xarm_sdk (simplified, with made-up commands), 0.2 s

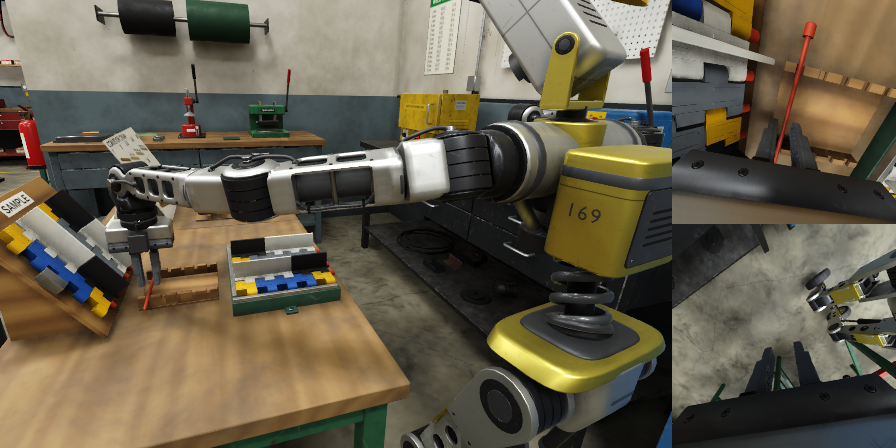R 291 -215 153, 0 0 -100, -91 41 0, 28. L 415 659 42, 0 0 -100, -13 -99 0, 18. Base. Camera -355 612 412, 85 -41 -34, -43 -90 2
right.set_servo_cartesian([291.3, -214.8, 152.8, -179.9, -0.1, -114.4])
right.set_gripper_position(214)
left.set_servo_cartesian([414.9, 658.6, 41.9, -180.0, -0.1, -7.7])
left.set_gripper_position(139)
base.move(0.0, 0.0, 0.0)

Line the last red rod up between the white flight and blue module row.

left.set_servo_cartesian([413.9, 658.6, 38.9, -180.0, -0.1, -7.7])
base.move(0.2, 0.1, 0.0)
